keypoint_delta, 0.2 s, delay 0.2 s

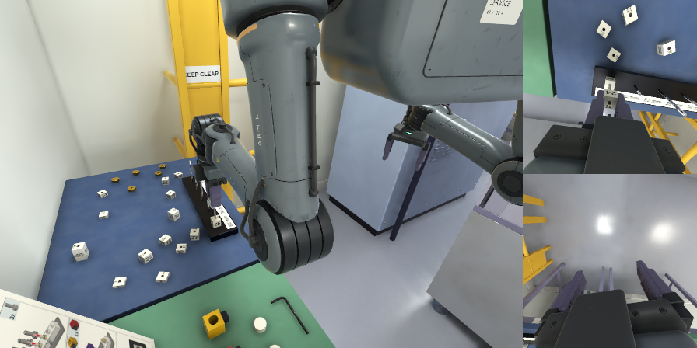R 492 378 775, 0 100 0, 72 0 -69, 94. L -120 423 585, 0 100 0, -47 0 88, 23. Base. Camera 538, 2 50 87, 100 -3 0

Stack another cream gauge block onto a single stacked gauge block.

L500521500511501480489501520 B500500500
